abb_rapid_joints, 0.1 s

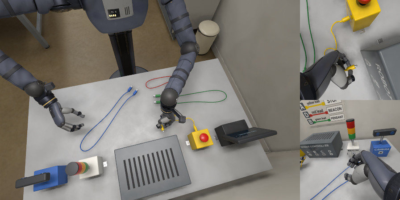R joints -48 114 4 115 120 16 31, 496 -302 134, 18 67 -72, 97 -26 0, 26, tips 15 26 124, 21 67 125, 4 68 125, -12 68 122, -28 70 109. L joints 47 16 -51 79 37 -86 145, 621 53 47, 32 -64 -70, 0 -73 68, 2, tips 18 -34 106, 19 -58 107, 7 -45 62, -10 -43 56, -22 -42 51. Torso joints 781. Base. Camera 758 -65 826, -36 13 -92, 29 96 2
T_ROB_R: MoveAbsJ [-48.3,113.8,4.2,114.8,120.0,15.7,31.0], vmax, fine, tool0;
T_ROB_R: g_MoveTo 26.1;
T_ROB_R: Set_thumb [15.1,26.2,124.3];
T_ROB_R: Set_index [21.0,67.0,125.1];
T_ROB_R: Set_middle [4.1,67.5,125.4];
T_ROB_R: Set_ring [-12.4,67.9,121.7];
T_ROB_R: Set_little [-27.7,70.4,109.3];
T_ROB_L: MoveAbsJ [46.9,16.1,-51.3,78.6,37.4,-86.3,145.5], vmax, fine, tool0;
T_ROB_L: g_MoveTo 2.0;
T_ROB_L: Set_thumb [17.6,-34.2,105.9];
T_ROB_L: Set_index [19.1,-57.5,106.8];
T_ROB_L: Set_middle [6.8,-44.9,62.1];
T_ROB_L: Set_ring [-9.9,-42.9,55.6];
T_ROB_L: Set_little [-21.8,-41.5,50.8];
Set_torso [781.4];
Set_base [0.0,0.0,0.0];

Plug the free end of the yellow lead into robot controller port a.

T_ROB_R: MoveAbsJ [-48.4,113.6,4.3,114.7,119.8,15.5,31.1], vmax, fine, tool0;
T_ROB_R: g_MoveTo 25.6;
T_ROB_R: Set_thumb [15.1,25.4,124.5];
T_ROB_R: Set_index [21.0,66.8,125.7];
T_ROB_R: Set_middle [4.0,67.8,125.4];
T_ROB_R: Set_little [-27.6,69.5,109.1];
T_ROB_L: MoveAbsJ [47.5,14.1,-50.7,72.4,38.1,-81.4,141.7], vmax, fine, tool0;
T_ROB_L: g_MoveTo 0.0;
T_ROB_L: Set_thumb [18.6,-45.1,101.0];
T_ROB_L: Set_index [20.5,-47.0,101.3];
T_ROB_L: Set_middle [6.8,-44.9,62.0];
T_ROB_L: Set_ring [-10.1,-42.3,56.0];
T_ROB_L: Set_little [-21.4,-41.4,51.1];
